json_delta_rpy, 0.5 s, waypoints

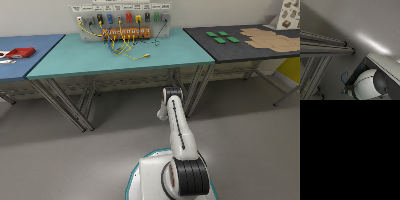R 750 -182 257, 95 -23 -22, -31 -47 -83, 0, tips 22 59 177, 23 74 179, 9 64 89, -14 61 79, -31 59 72. Base. Head -8 49. Camera 19 145 1244, 65 -9 -75, -14 -99 0

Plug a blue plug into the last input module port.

{"arm": {"position": {"x": -0.1, "y": 0.1, "z": 97.5}, "thumb": {"thumb_x": 2.3, "thumb_y": 27.5, "thumb_z": -10.5}, "index": {"index_x": 5.7, "index_y": -28.0, "index_z": -11.5}, "middle": {"middle_x": 0.0, "middle_y": -0.3, "middle_z": 0.4}, "ring": {"ring_x": -0.2, "ring_y": 0.4, "ring_z": -0.3}, "little": {"little_x": 0.6, "little_y": 0.0, "little_z": 0.0}}, "base": {"forward": -0.1, "left": 0.0, "turn_left": 0.0}, "head": {"pan": 0.1, "tilt": 0.0}}
